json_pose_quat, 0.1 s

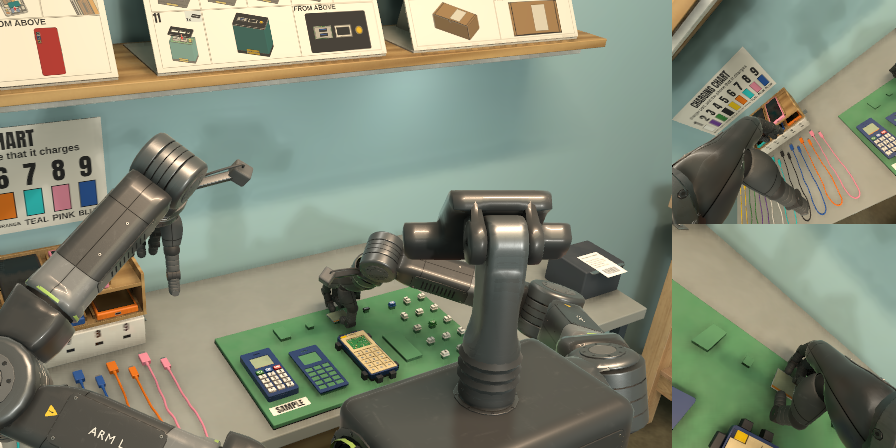R 619 -176 13, 0 0 -100, 100 1 0, 16, tips 17 25 107, 17 68 108, 7 44 74, -9 40 66, -21 39 60. L 480 216 303, 0 0 -100, -100 0 0, 96, tips 15 12 123, 21 -106 124, 4 -106 125, -13 -107 122, -28 -104 102. Base. Camera -423 478 864, 76 -46 -46, -49 -87 6
{"right": {"position": [0.619, -0.176, 0.013], "rotation": [0.001, 0.703, 0.711, 0.001], "gripper": 0.016, "thumb": [0.017, 0.025, 0.107], "index": [0.017, 0.068, 0.108], "middle": [0.007, 0.044, 0.074], "ring": [-0.009, 0.040, 0.066], "little": [-0.021, 0.039, 0.060]}, "left": {"position": [0.480, 0.216, 0.303], "rotation": [0.000, -0.707, 0.707, 0.000], "gripper": 0.096, "thumb": [0.015, 0.012, 0.123], "index": [0.021, -0.106, 0.124], "middle": [0.004, -0.106, 0.125], "ring": [-0.013, -0.107, 0.122], "little": [-0.028, -0.104, 0.102]}, "base": [0.000, 0.000, 0.000]}

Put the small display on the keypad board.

{"right": {"position": [0.619, -0.176, 0.014], "gripper": 0.001, "thumb": [0.017, 0.027, 0.105], "index": [0.018, 0.064, 0.106], "middle": [0.007, 0.044, 0.071], "ring": [-0.009, 0.040, 0.063], "little": [-0.021, 0.039, 0.058]}, "left": {"rotation": [0.001, -0.707, 0.707, 0.001]}}
